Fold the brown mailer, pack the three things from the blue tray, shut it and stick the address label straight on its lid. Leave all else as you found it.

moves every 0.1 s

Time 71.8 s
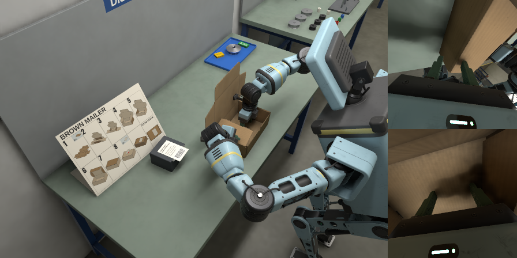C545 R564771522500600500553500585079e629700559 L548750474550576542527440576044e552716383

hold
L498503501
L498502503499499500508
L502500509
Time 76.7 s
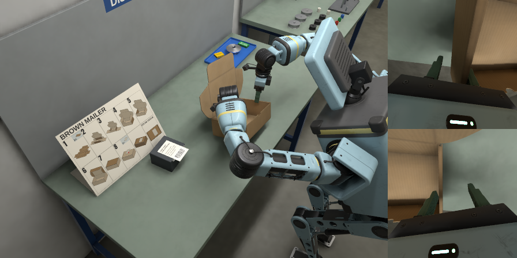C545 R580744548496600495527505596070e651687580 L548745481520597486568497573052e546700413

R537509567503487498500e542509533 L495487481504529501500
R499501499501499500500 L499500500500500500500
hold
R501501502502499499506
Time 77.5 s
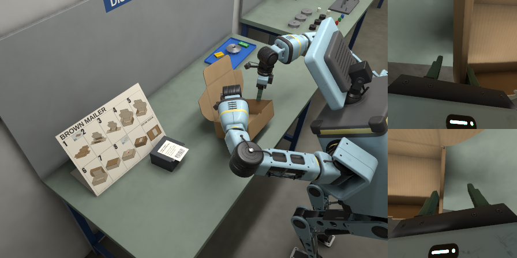C545 R581744548495600493526508596070e654688583 L550747481518597484570498572046e546700414

R506508490 L505520485
R506509489 L505523484
R506510489e499498498 L505525485
R506510490 L504525487e500510487
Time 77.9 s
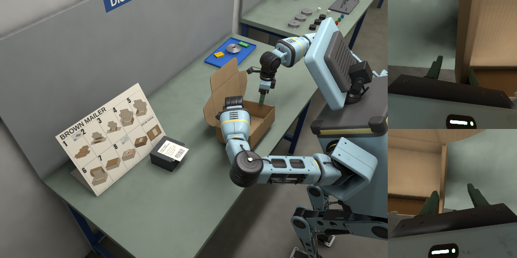C545 R583747542495600494526507596070e654688583 L552756475518597485570498572046e546705407

R505509491 L503523489e500508489
R504508493 L501520491e500508491
R503507495 L501517492e500506493
R502506496 L501513494
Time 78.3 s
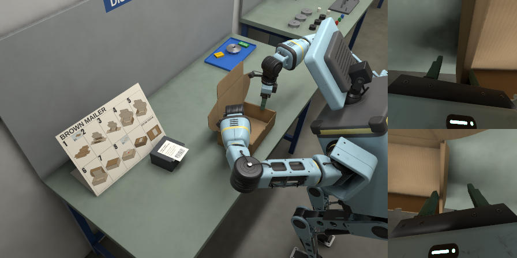C545 R585750539495600494526507596070e653688583 L553763472519597486570497572046e546708404

R498503494 L503508500
R494502491 L506504506
R494500492 L505502506500501500500
R498500496
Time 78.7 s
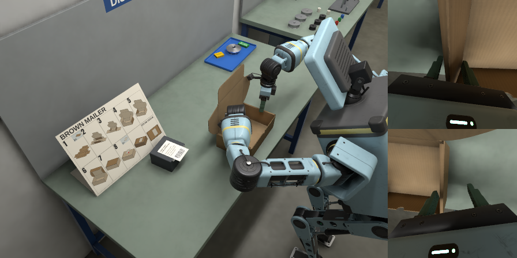C545 R583751537496600494526506596069e651688581 L555765474519597485570497571045e546708406

hold
L500500500
L500500500500499500464
L499501500499496500500
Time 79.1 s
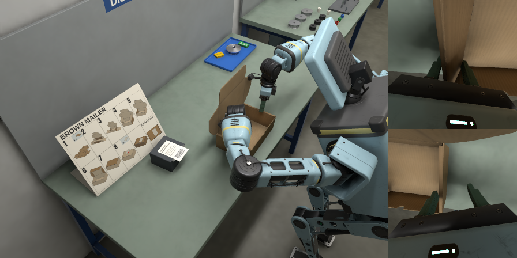C545 R584751536496600494526506596069e651688581 L555765474519597485569497572037e546708405

L499503500499493499500
L500503499499492499500
L500503499499491499500
L499504499499491499500
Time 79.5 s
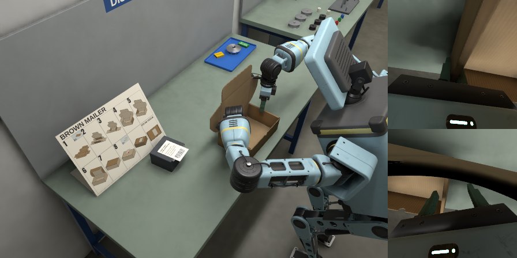C545 R584751536496600494526506596069e650688581 L555765474522597486560498580010e546709405

L499505499499491499500
hold
hold
hold
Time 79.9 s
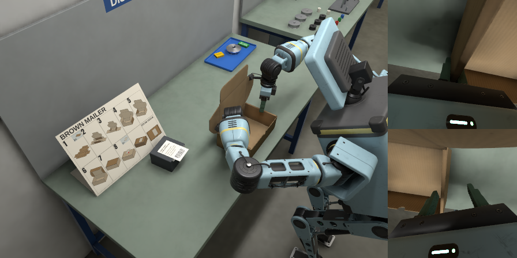C545 R584751536496600494526506596069e650688580 L554765473523596487555498584010e546709404

L500511499
L501518498
L502520498
L502518499
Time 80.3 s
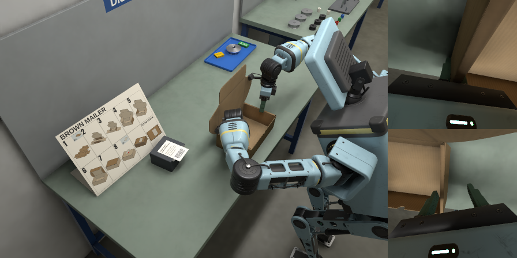C545 R584751536496600494526506596069e650688580 L554769473522597488555498584009e546711404

L503519498
L504520497
L504519497
hold
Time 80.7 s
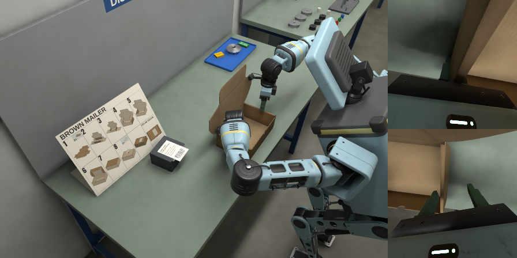C545 R584751536496600494526506596069e650688580 L554770474520597489555498584010e546711403

hold
L505517496497499495526
hold
hold
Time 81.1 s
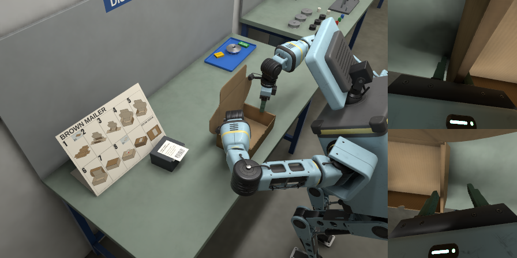C545 R584751536496600494526507596069e650688581 L554770474519598490554498584035e546711403

hold
L505517495496500495500
hold
R503492507500498500500 L505502494e500496502
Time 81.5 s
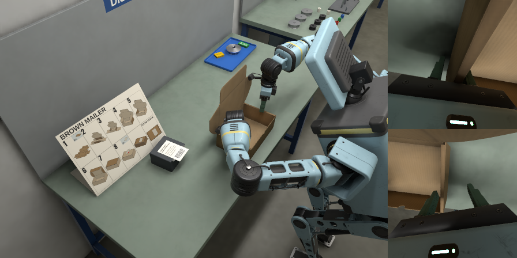C545 R584751536496600494526506596069e650688580 L554770474520598490554498584036e546711403

R510477521501496500500 L505476494
R519475536501494500495 L503450497
R528489547501492499500 L501435499
R531502554501491499496e542509526 L500446499500506499504
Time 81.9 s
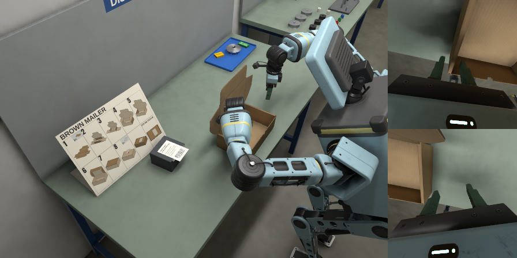C545 R593743553497600495516505599060e662687588 L555749472523597488555498583036e547704403

R531507555501491500500e543510523 L498467497502518500500e502486501
R531506555501491500497e543511520 L497483495504527500503e501491499
R532504555501490499500e541511517 L497487494505530501500
R532506555502490499496e539513514 L496488493505531501503
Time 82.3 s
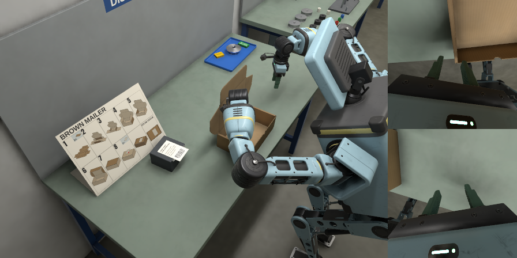C545 R606746577497600496501504600053e680691597 L554741470516598486583494556046e547700403

R531506555502491499500e538513511 L495487492505531501500
R531506555501491499496e536511508 L495487491506531501504
R531506555501491500500 L494486490506530501500e504494488
R532505555502490500496 L493486490505531501503e505491488
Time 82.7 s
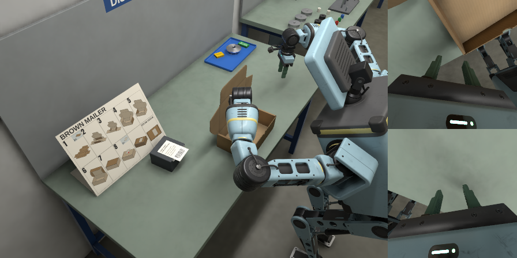C545 R618748599498600497489503599049e696697601 L552736467510599489598492518050e549698398

R532506554502490499500 L494488491505531501500e505493488
R531506555501491499497 L495489491505531501504
R530506555501491499500 L495489492505530501500
R531505554502491500496 L495489492505530501503
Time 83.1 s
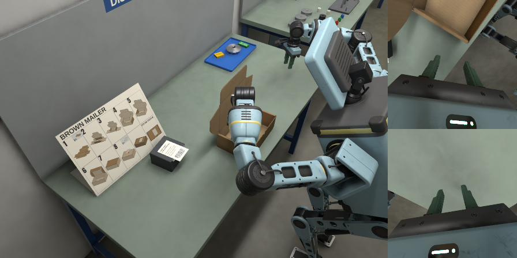C545 R633751626499600499473501596038e706701603 L549730463503600495594495466060e550697393

R531505555502491500500e510504500 L495489492506531501500
R531505555502490500496 L496492493504524500500
R531505555502490500500 L498497497502512500500
R531507555502491499497
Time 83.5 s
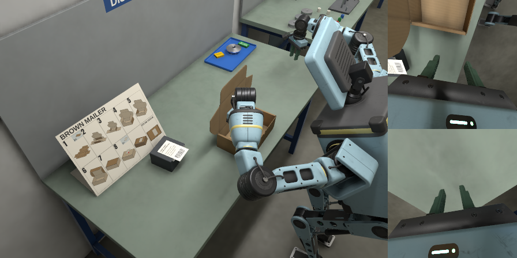C545 R647753650499600500460500592031e709704603 L548727460502600500581499441060e551699389

R530506555502491499500
R524504544502492500500
R513502525501495500500
R504500511
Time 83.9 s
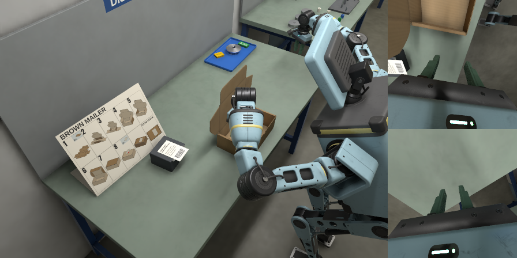C545 R656755665500600501452499587031e703706603 L548727460502600500581499441060e551699389

hold
R499500501501500500500
hold
hold
B500499502
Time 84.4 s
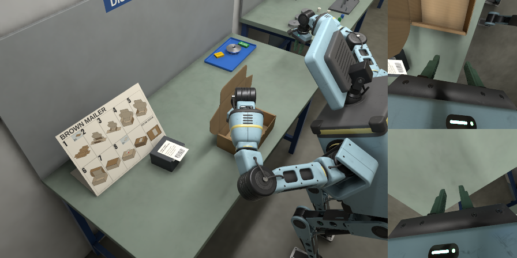C545 R656755666500600502451498587031e702706603 L548727460502600500581499441060e551699389

B500495507
B500489515
B500484523
B501479531
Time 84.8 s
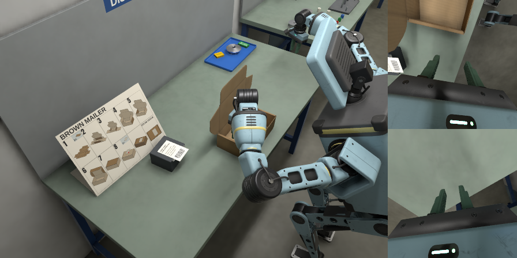C545 R650755668499600502448498585031e699706607 L550727458502600500583499444060e557699387

B501474537
L500500500 B501470543
B501467547
B502465550
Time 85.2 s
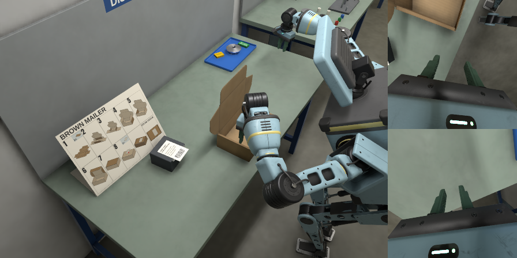C545 R630755673499600502438498578031e686706619 L558727452502600500589499455060e573699383

B502465551
B502464553
B502464552
B501465551
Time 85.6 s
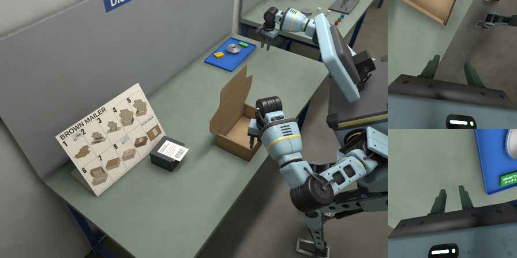C545 R608755675499600502428498569031e669706631 L567727447502600500595499468060e594699380

B501468547
B501471543
B501475537
B501479530
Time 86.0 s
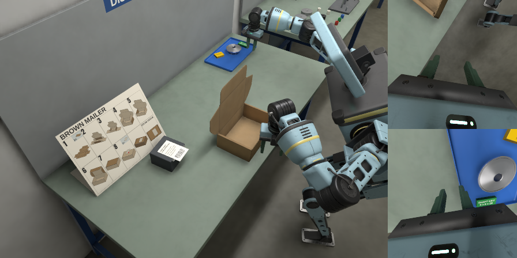C545 R584755675499600501418498557031e653706639 L578727443501600501598499483060e612699380

B500484523
B500489516
B500495508
hold
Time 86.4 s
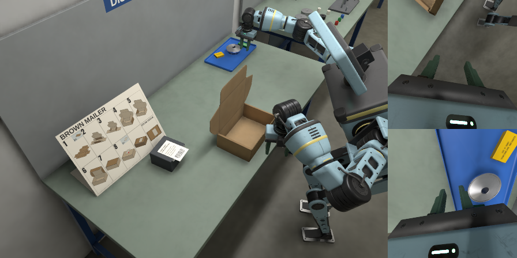C545 R576755674499600501415498553031e647706642 L581727442501600501599499488060e619699381

hold
hold
hold
R504521499499501499500
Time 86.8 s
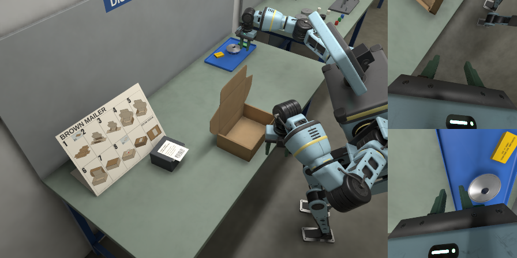C545 R576755674499600501415498553031e647706642 L581727442502600501599499488060e619699381

R508541498499502499500
R507541499
R502527500
R500513500499500500500
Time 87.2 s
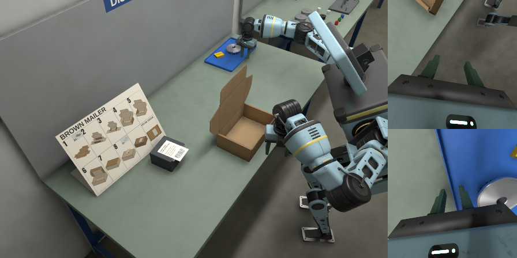C545 R578770673500600501416499555031e650712644 L581727442502600501599499488060e619699381

hold
hold
R500500500500500500494
hold
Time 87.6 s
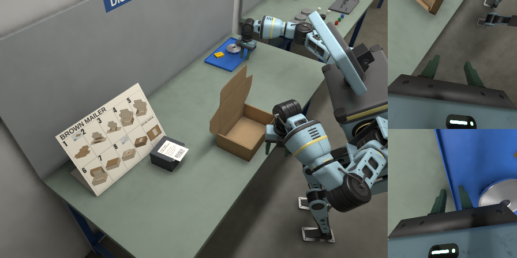C545 R578771673500600500416500555025e650712644 L581727442502600501599499488060e619699381

R500500500500500500494
R500500500500500500494
hold
R500500500500500500494
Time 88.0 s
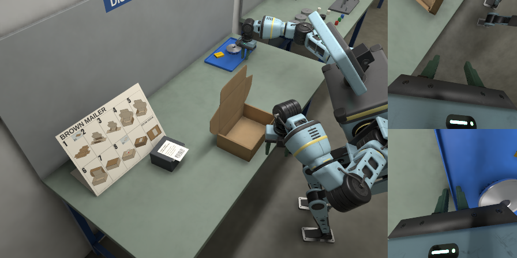C545 R578771673500600500416500555013e649712644 L581727442502600501599499488060e619699381

hold
R500500500500500500496
hold
R500500500500500500497
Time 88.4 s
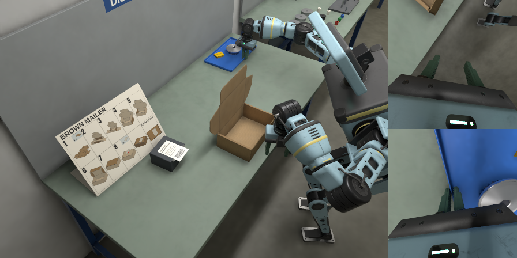C545 R578771673500600500416500555003e649712644 L581727442502600501599499488060e619699381

hold
R500500500500500500497
hold
hold
R500500500500499500504
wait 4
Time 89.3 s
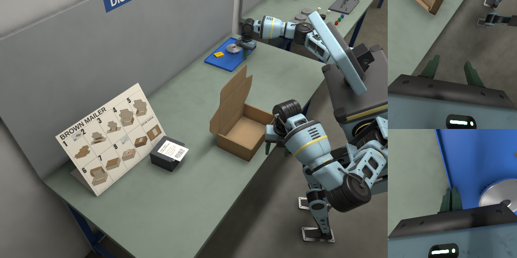C545 R578771673500600500416500555003e650712644 L581727442502600501599499488060e619699381

R507500495
R515500489
R524500484500500500500
R530500481
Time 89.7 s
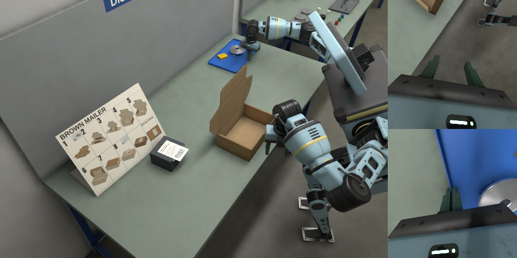C545 R586771668500600500416499554003e658713647 L581727442502600501599498488060e619699381

R533500479
R533500478
R533500478
R533500478
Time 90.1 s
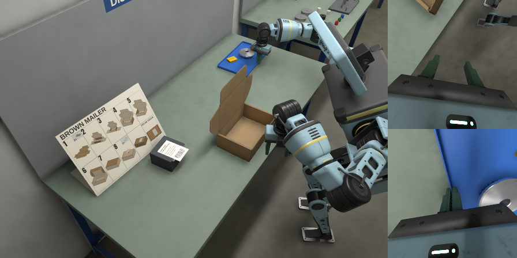C545 R600771659500600501416499555003e675715652 L581727442502600501599498488060e619699381

R533500478
R532500479
R525500483
R518500488499500500525
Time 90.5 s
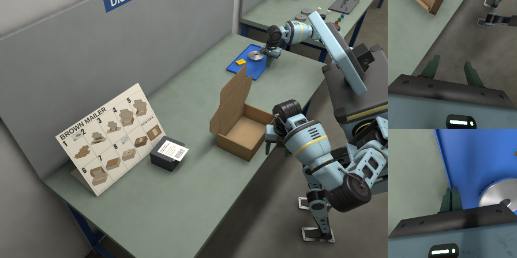C545 R611771652500600501416499554003e688717652 L581727442502600501599499488060e619699381

R510500493
hold
hold
hold
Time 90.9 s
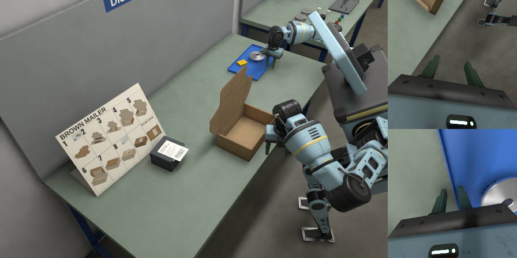C545 R614771650500600500416500554028e691717652 L581727442502600501599499488060e619699381

hold
R496476505
R493456509500502500512
R492463509500513500500
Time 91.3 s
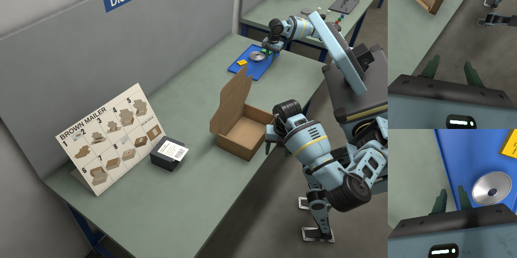C545 R612759652499600500418500557035e689716652 L581727442502600501599499488060e619699381

R493482508500524499523
R493491508500529499500
R493494509500529500512
R492495510501529500500
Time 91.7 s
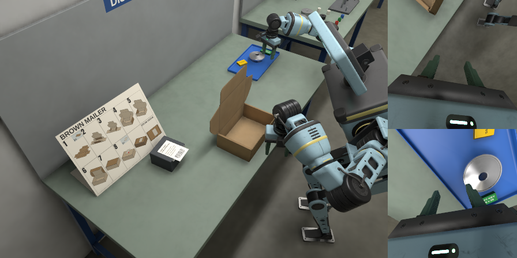C545 R609755656500600500449500586063e685715652 L581727442502600501599499488060e619699381

R490496511500529500511
R490497512500530500500e489493499 Le501500500
R490497512500529500512
R489496512500529500500
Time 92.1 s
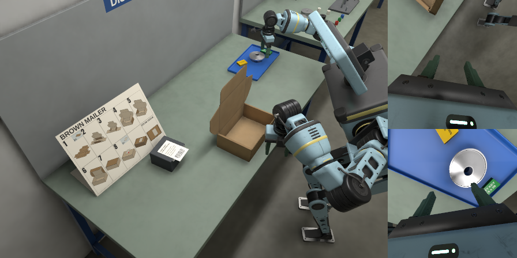C545 R604754661500600500491500600086e680713652 L581727442501600501599499488060e619699381

R490498512500529500511
R489498513501529500500
R489498513501529500511
R490498512500529500500
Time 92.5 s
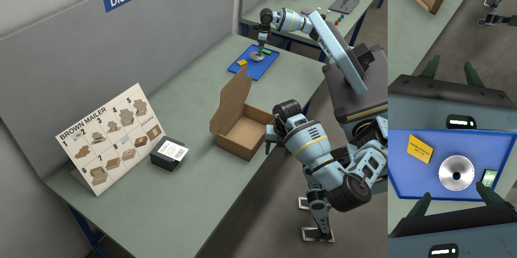C545 R600753666500600500535500594108e674711651 L581727442502600501599499488060e619699381

R490497512500528500500e489494498 Le500500501
R493498508500519500500
R497498504500509501500
hold
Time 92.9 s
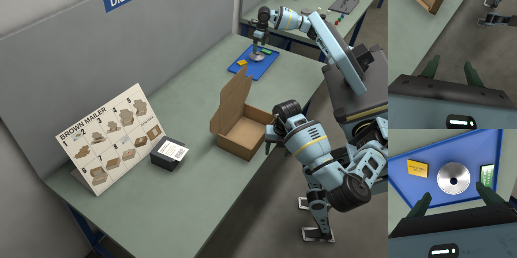C545 R597752669500600500556500583108e671710651 L581727442502600501599498488060e619699381

hold
hold
R498517505
R497533509
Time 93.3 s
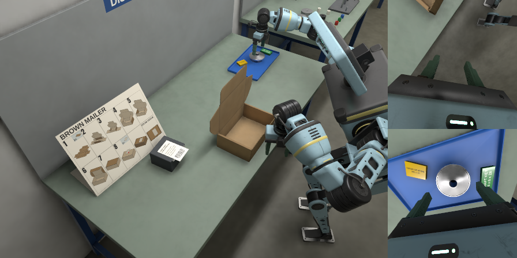C545 R597757671500600500556500583108e671710651 L581727442502600501599499488060e619699381

R498537507
R499531503
R500524501
R500517500
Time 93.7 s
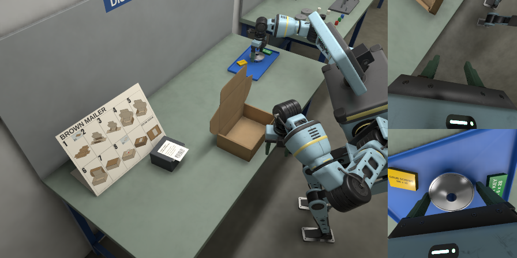C545 R596769672500600500556500583108e670714651 L581727442502600501599499488060e619699381

R500509500
hold
hold
R500500500500500500460
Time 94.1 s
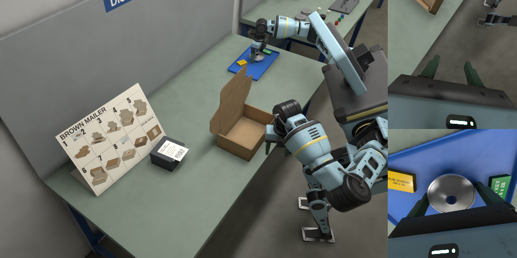C545 R597771672500600500556500583108e671714651 L581727442502600501599499488060e619699381

R500500500500500500460
R500500500500500500460
R500500500500500500490
R500500500500500500490
R500500500500500500490
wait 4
R500485499
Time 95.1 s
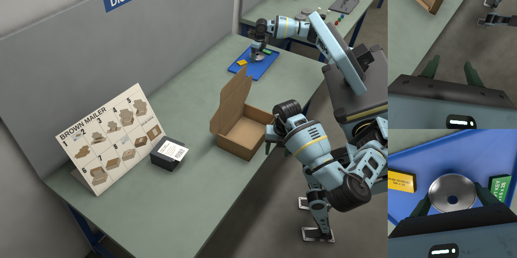C545 R596771672500600500556500583098e671714651 L581727442502600501599499488060e619699381

R500471495
R499463480
R500464464e505491499
R500474452e505492500
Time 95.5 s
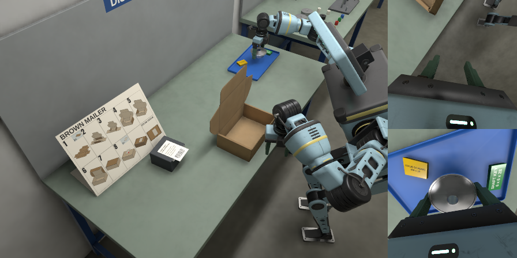C545 R596759666500600500556500583098e672712651 L581727442502600501599499488060e619699381

R500485446
R500491443500500499500
R500491442
R499491442
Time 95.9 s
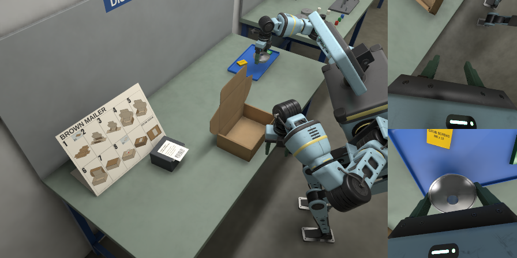C545 R597752640500600501556499583098e672710651 L581727442502600501599498488060e619699381

R500492442
R500492442e485490496
R500492442e480487494
R499491442e475488492
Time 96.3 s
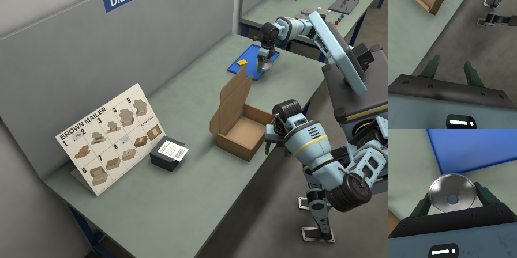C545 R597749616500600501556500583098e665707649 L581727442502600501599499488060e619699381

R499491442e472488490
R499491442e470487488
R500491442e468485485
R500492442e465485481
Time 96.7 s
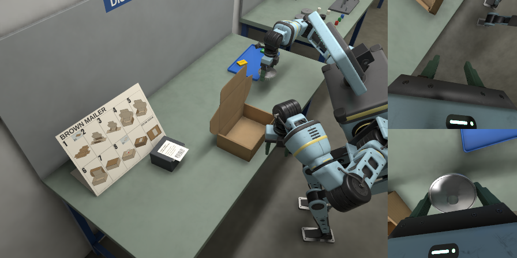C545 R597746594500600500556500583098e652701643 L581727442502600501599498488060e619699381

R500492442e464482477
R499492442
R498491443
R494493443
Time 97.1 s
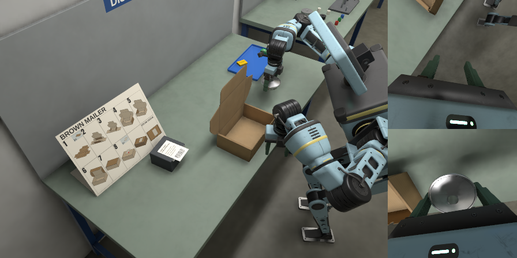C545 R597743566500600500556500583098e636694632 L581727442502600501599499488060e619699381

R489494445e464485461
R481497447e465487457
R473499450e467492455
R468501452e469497453
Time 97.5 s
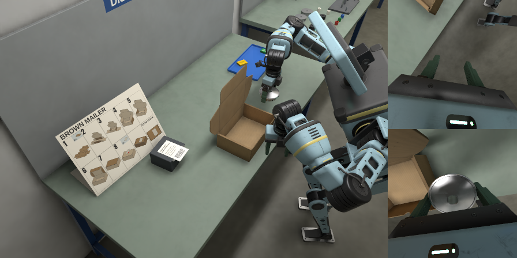C545 R589742543501600500556499583098e621689613 L581727442502600501599499488060e619699381

R466501453e472501452
R466501454e476502451
R466501454e479504449
R465502454e483504447
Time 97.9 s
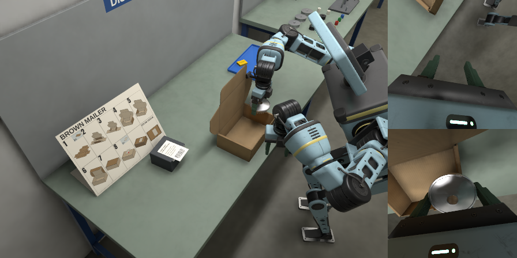C545 R575743523501600500556499583098e610690591 L581727442502600501599498488060e619699381

R465501455e486506444
R466501456e491506443
R469502459
R477500471
